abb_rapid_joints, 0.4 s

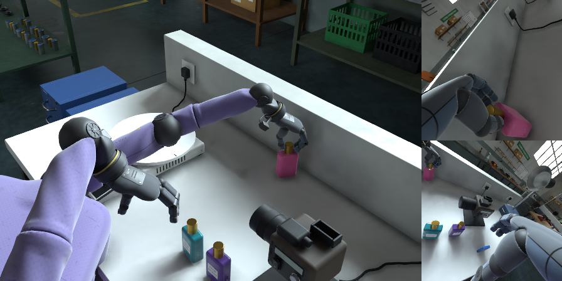R joints 157 8 -80 89 -75 103 -97, 414 21 312, 0 0 -100, 100 0 0, 83, tips 17 -11 104, 26 92 107, 7 92 107. L joints 120 43 -84 32 84 -69 -10, 728 534 120, 2 8 -100, -100 -6 -3, 27, tips 15 -17 105, 26 -60 106, 7 -60 106. Torso joints 177. Camera 597 -576 910, -9 81 -58, 99 10 0
T_ROB_R: MoveAbsJ [157.3,8.4,-79.7,88.6,-74.7,102.5,-96.7], vmax, fine, tool0;
T_ROB_R: g_MoveTo 82.6;
T_ROB_R: Set_thumb [16.7,-10.8,104.2];
T_ROB_R: Set_index [26.3,91.7,106.6];
T_ROB_R: Set_middle [7.2,91.7,106.6];
T_ROB_L: MoveAbsJ [119.9,43.2,-84.3,32.5,83.7,-69.0,-9.7], vmax, fine, tool0;
T_ROB_L: g_MoveTo 27.0;
T_ROB_L: Set_thumb [15.3,-16.9,105.2];
T_ROB_L: Set_index [26.3,-59.5,106.4];
T_ROB_L: Set_middle [7.2,-59.5,106.4];
Set_torso [177.2];

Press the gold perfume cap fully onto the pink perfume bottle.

T_ROB_L: MoveAbsJ [120.5,43.5,-84.3,33.4,83.3,-69.7,-9.0], vmax, fine, tool0;
T_ROB_L: g_MoveTo 51.6;
T_ROB_L: Set_thumb [16.6,-2.8,105.1];
T_ROB_L: Set_index [26.3,-77.5,106.4];
T_ROB_L: Set_middle [7.2,-77.5,106.4];
